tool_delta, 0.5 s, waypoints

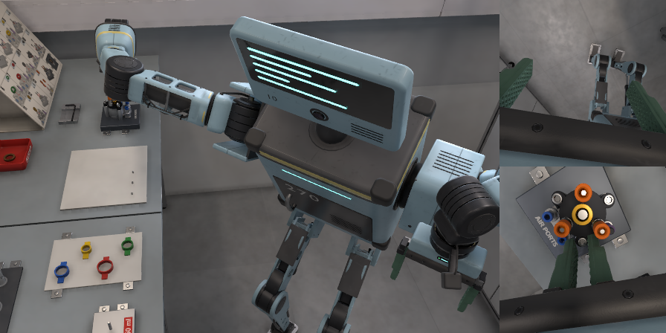R -404 867 1326, -7 98 -19, -99 -5 13, 14. L 340 707 484, 0 100 0, -85 0 53, 110. Base. Camera 951, 2 66 75, 100 -3 0

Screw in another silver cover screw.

R500498500500500539486 L500500500 B500500500
